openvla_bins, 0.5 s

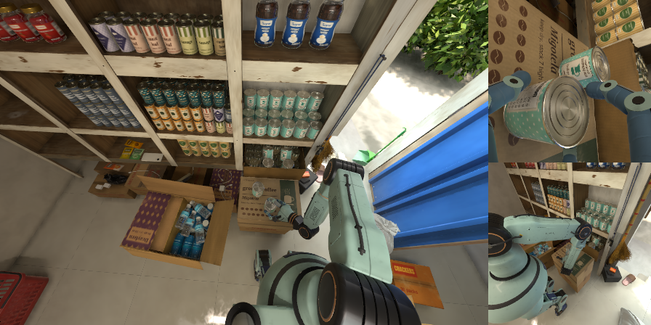R 157 242 963, -60 -31 74, 47 -88 2, 76, tips 0 -56 147, 25 15 147, -46 27 147. Base. Camera 1079, 0 -53 -85

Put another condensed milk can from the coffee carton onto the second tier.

128 128 128 128 128 128 127 128 128 128 123 125 128 128 128 128 128 128 128
